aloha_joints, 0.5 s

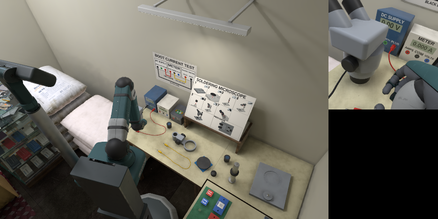R joints -12 61 123 -43 40, 503 128 874, 6 41 -91, 94 -32 -8, 12, tips 17 28 106, 17 66 108, 6 43 75. Torso joints 809. Base. Camera -416 -466 2156, 64 26 -72, 28 -95 -9
[-0.209, 1.064, 2.152, -0.753, 0.694, 0.12, 0.017, 0.028, 0.106, 0.017, 0.066, 0.108, 0.006, 0.043, 0.075, 0.809, 0.000, 0.000, 0.000]

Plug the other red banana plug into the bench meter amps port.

[-0.266, 1.143, 2.118, -0.848, 0.573, 0.13, 0.017, 0.028, 0.107, 0.017, 0.066, 0.108, 0.006, 0.044, 0.075, 0.809, 0.000, 0.000, 0.000]
